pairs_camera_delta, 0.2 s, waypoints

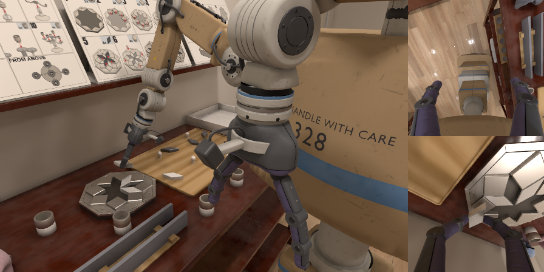R -269 86 902, -46 83 32, 8 40 -91, 24, tips 0 -21 146, 0 20 147. L 63 113 354, -1 92 40, -64 -31 70, 126, tips 0 75 146, 0 -74 147. Base. Camera 1276, 1 -92 -40

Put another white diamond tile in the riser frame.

R: position x=-25 y=+32 z=-62 rotation rx=+0.1 ry=-3.4 rz=-1.6 grip=-15 thumb thumb_x=+0 thumb_y=+7 thumb_z=-2 index index_x=+0 index_y=-10 index_z=-3 | L: position x=+0 y=+0 z=+0 rotation rx=+0.0 ry=+0.0 rz=+0.1 | base forward=+0 left=+0 turn_left=+0.0
